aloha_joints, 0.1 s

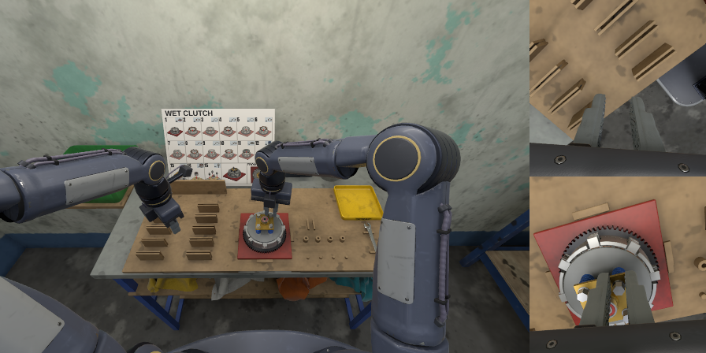R joints -18 47 9 88 -30 58 54, 491 -26 112, 0 0 -100, -18 -98 0, 14. L joints 23 19 28 109 -34 60 -22, 413 246 163, 0 0 -100, -71 -70 0, 24. Torso joints 587. Base. Camera 54 0 722, 70 -1 -72, -1 -100 0
[0.401, 0.333, 0.495, 1.911, -0.594, 1.047, -0.390, 0.22, -0.310, 0.822, 0.161, 1.529, -0.516, 1.013, 0.936, 0.13, 0.587, 0.000, 0.000, 0.000]

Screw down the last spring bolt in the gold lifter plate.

[0.400, 0.333, 0.495, 1.911, -0.594, 1.047, -0.389, 0.22, -0.263, 0.830, 0.241, 1.531, -0.584, 1.030, 0.594, 0.00, 0.587, 0.000, 0.000, 0.000]
